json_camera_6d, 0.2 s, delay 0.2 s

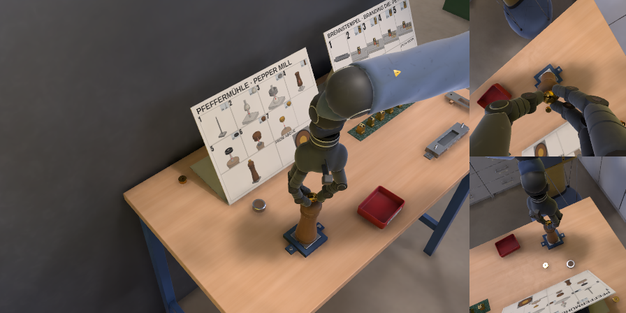R 186 91 1072, 1 69 72, -100 -2 3, 11, tips 0 -17 175, 15 17 177, -15 15 176. Base. Camera 1034, -1 -68 -73
{"arm": {"position": [0.186, 0.091, 1.072], "rotation": [-0.037, 0.725, -0.688, -0.999, -0.018, 0.035], "gripper": 0.011, "thumb": [0.000, -0.017, 0.175], "index": [0.015, 0.017, 0.177], "middle": [-0.015, 0.015, 0.176]}, "base": [0.000, 0.000, 0.000]}

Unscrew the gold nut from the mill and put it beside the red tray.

{"arm": {"position": [0.185, 0.089, 1.073], "rotation": [0.651, 0.544, -0.529, -0.759, 0.480, -0.440], "gripper": 0.000, "thumb": [0.000, 0.007, 0.163], "index": [0.015, -0.003, 0.169], "middle": [-0.015, -0.002, 0.170]}, "base": [0.000, 0.000, 0.000]}
